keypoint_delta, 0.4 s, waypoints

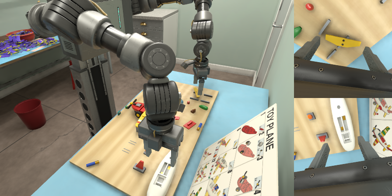R 20 445 347, 0 100 0, 88 0 -47, 68. L 241 508 826, 0 100 0, 2 0 100, 103. Camera 1364, -3 56 82, 100 4 0

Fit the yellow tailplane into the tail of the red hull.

R500500500 L503512502492500503493499494
